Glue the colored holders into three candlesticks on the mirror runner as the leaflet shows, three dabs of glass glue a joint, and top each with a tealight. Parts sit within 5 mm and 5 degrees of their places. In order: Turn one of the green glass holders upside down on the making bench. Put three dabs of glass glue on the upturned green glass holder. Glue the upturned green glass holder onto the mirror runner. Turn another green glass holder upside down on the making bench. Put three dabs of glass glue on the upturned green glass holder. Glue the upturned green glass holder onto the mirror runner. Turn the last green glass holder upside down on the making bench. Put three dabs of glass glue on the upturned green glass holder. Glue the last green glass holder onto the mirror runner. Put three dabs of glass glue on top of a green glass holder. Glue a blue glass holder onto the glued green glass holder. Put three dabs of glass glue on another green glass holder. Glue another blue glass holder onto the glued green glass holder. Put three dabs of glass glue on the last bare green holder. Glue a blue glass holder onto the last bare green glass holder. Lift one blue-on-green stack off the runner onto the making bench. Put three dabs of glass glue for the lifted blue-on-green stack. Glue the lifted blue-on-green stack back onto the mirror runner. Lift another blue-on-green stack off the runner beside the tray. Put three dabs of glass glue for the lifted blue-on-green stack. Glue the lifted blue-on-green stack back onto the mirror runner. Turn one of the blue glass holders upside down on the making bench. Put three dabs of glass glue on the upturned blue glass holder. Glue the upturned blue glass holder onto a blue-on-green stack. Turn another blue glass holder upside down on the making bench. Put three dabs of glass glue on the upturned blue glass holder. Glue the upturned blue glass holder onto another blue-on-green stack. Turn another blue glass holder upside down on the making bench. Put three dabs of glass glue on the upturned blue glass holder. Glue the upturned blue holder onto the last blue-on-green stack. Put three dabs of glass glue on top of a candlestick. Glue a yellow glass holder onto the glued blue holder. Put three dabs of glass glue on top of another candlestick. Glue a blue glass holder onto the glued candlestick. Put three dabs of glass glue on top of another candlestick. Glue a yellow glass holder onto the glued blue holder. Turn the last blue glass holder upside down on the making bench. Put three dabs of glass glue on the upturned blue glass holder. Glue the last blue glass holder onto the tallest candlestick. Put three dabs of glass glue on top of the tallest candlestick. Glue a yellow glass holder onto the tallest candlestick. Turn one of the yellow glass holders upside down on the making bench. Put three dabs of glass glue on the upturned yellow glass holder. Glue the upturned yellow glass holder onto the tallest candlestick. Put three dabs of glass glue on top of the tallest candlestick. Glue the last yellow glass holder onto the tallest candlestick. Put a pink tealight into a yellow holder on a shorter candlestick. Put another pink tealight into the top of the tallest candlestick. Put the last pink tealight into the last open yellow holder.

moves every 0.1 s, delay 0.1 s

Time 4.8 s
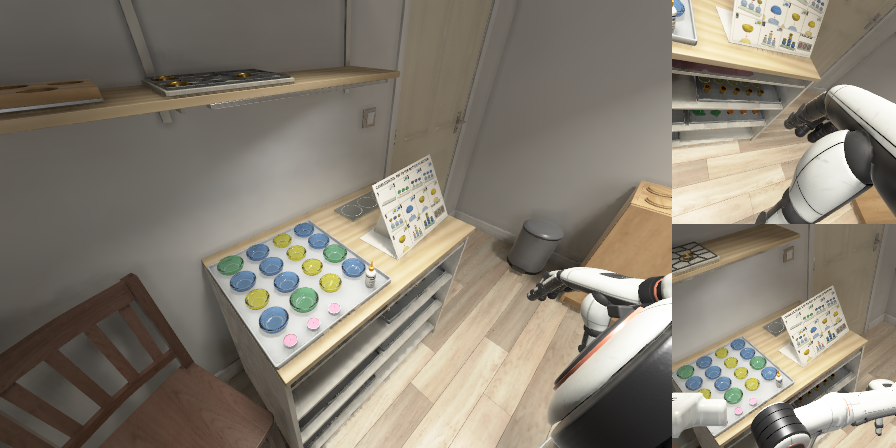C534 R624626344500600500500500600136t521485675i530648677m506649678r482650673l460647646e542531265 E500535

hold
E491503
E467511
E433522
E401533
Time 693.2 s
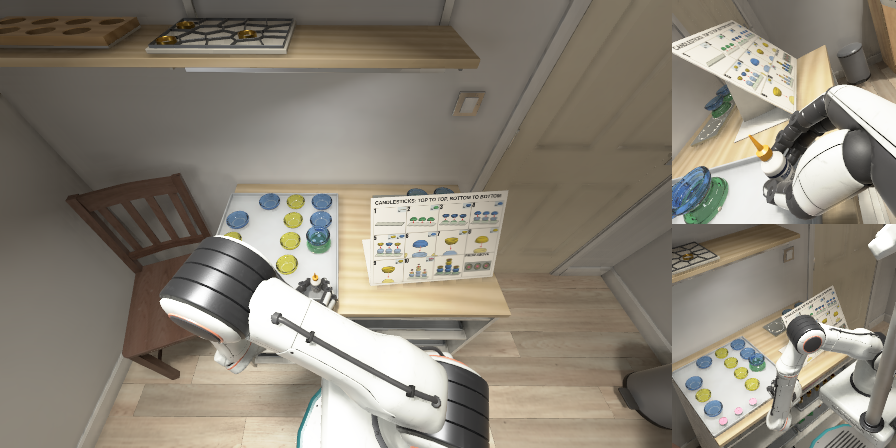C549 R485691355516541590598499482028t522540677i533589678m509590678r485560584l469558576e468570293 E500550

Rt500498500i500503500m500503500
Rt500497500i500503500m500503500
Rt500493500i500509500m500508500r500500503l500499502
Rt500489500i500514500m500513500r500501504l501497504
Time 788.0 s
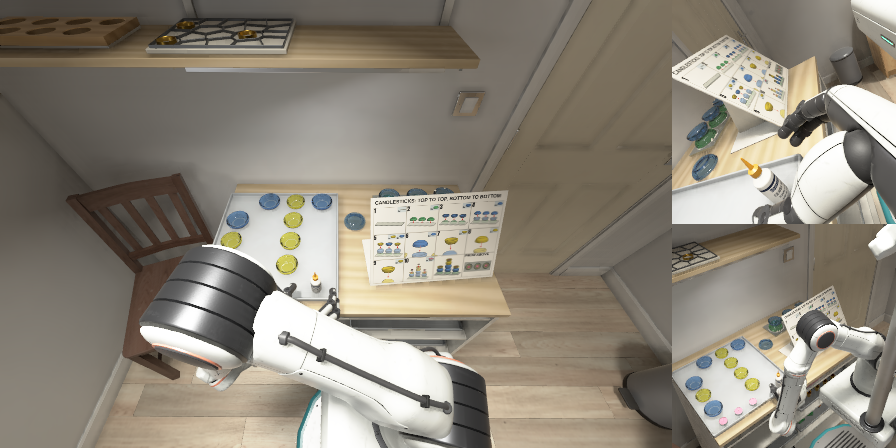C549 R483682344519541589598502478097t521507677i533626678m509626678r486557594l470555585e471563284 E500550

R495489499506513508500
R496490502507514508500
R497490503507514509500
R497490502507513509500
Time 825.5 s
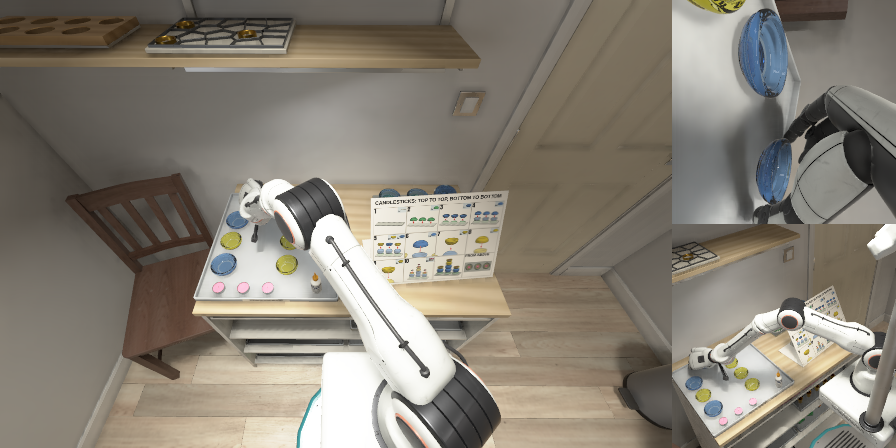C549 R432696450534568564412500547062t521509677i521623678m509562605r486557594l470556584e490583333 E500550

Rt500504500i500494500
Ri500494500
Rt500504500i500500501
Rt500502500i500497500
Rt500507500i500492500m500500497r500500497l501500498
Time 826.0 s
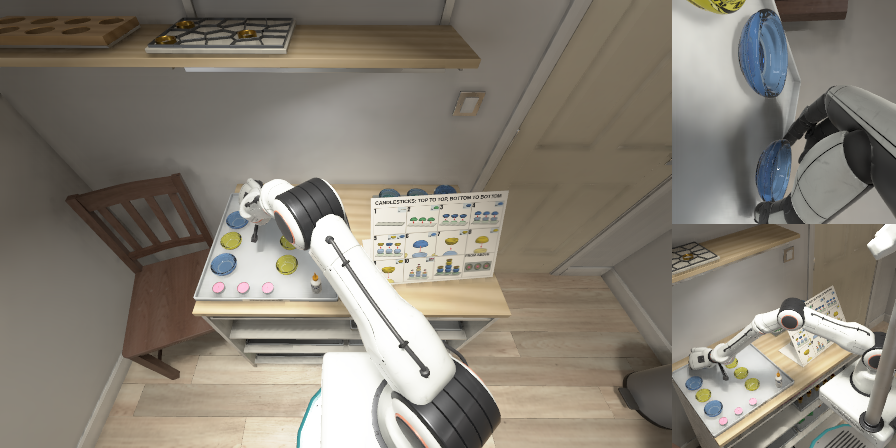C549 R432696450534568564412500547056t521513677i521618678m509562605r486557594l470556584e490583333 E500550

Rt500511500i501486499m500499495r500500496l501501496
Rt500512499r500500496
R502498499t501514499i501487499m500500495r500500496l501501496
Rm500500495r500500496l500501497
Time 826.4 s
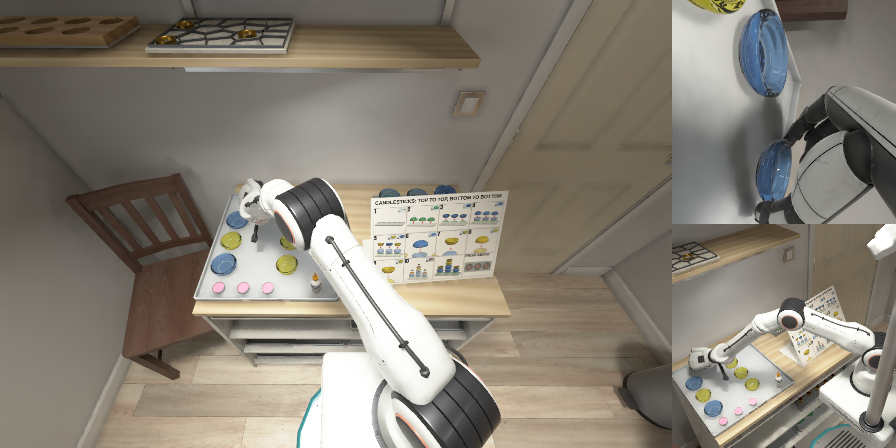C549 R432696450534568564412500547054t521513677i521616678m509561601r486557590l470557581e490583333 E500550

Rr500500496l500501497
Rm500500496r499501496l500501497
Rm500500496r499501496l500501497
R501497499m501500496r500501496l500501497
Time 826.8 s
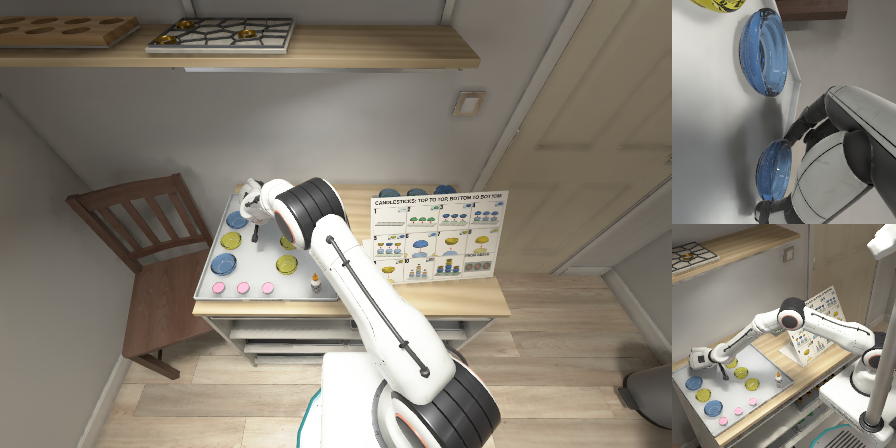C549 R432696450534568564412500547053t522514677i521616678m509561595r486558585l470558576e490583333 E500550

R501495499m501501496r500501497l500501497
R501491500
R500486500m500502498r499502498
R501481500500501500500
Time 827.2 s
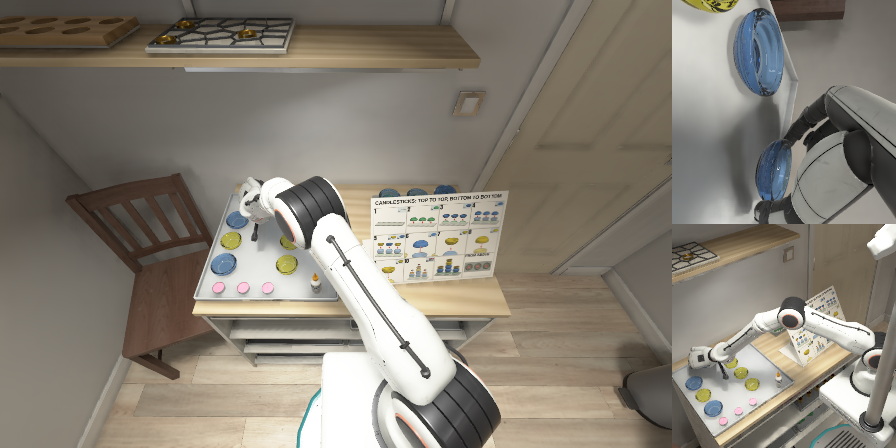C549 R432694451534568564412500547054t522514677i521616678m510562590r486559581l469560573e490582332 E500550

R501478499
R502479500500503502500
R503481502501505504500
R504485504502508506500
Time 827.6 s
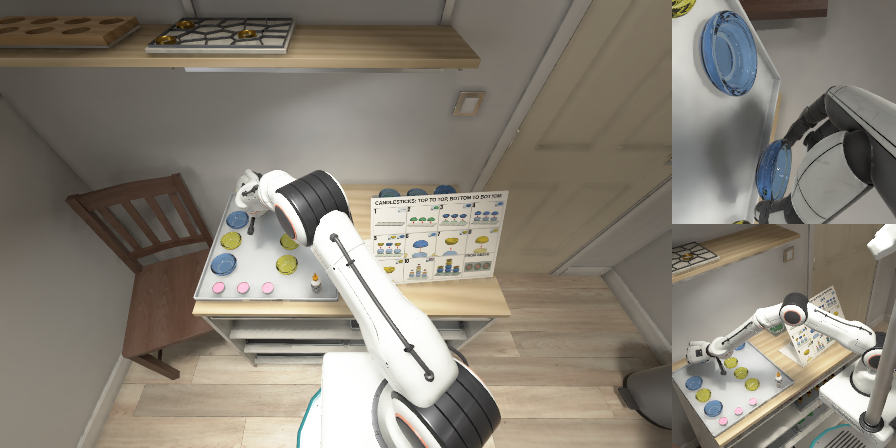C549 R432685451535569563413498550055t522514677i521616678m510563589r485560580l469560573e492577331 E500550

R504486506503511508500
R505487507503513509500
R506488507503514509500
R506488507503514510500
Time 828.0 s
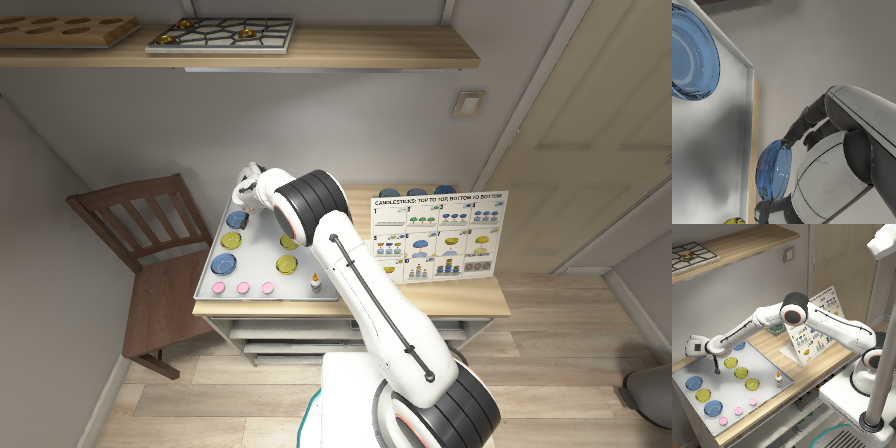C549 R434680454537571560424486563055t522514677i521616678m510563589r485560580l469560573e491576330 E500550

R507488507503514510500
R508489506503514510500
R508490506504514510500
R509490505504514510500
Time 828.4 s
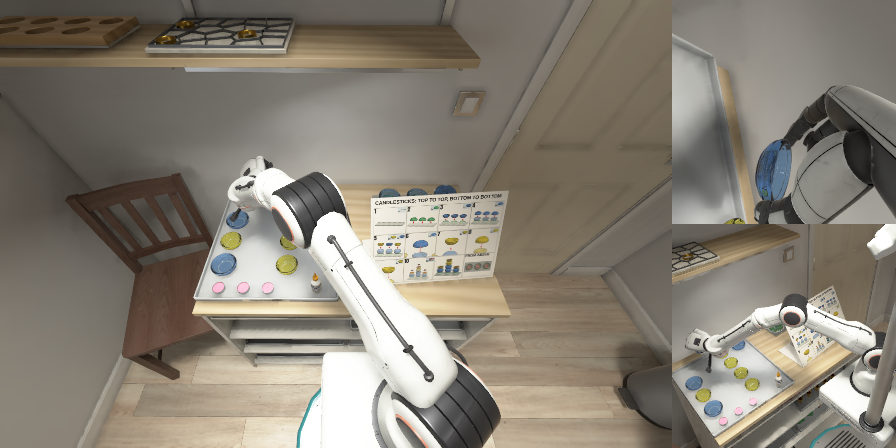C549 R437676457537575555443472577055t522514677i521616678m510563589r485560580l469560573e490577330 E500550

R510491504504514510500
R510490503504514510500
R510491503504514510500
R511490503504513510500
